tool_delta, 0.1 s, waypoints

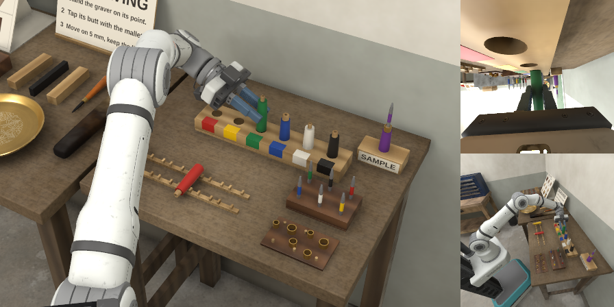R 57 962 1172, 76 38 -53, 57 1 82, 20. Base. Camera 1039, 0 68 74, 100 1 0

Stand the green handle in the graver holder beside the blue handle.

R524500510500501499492 B499500500
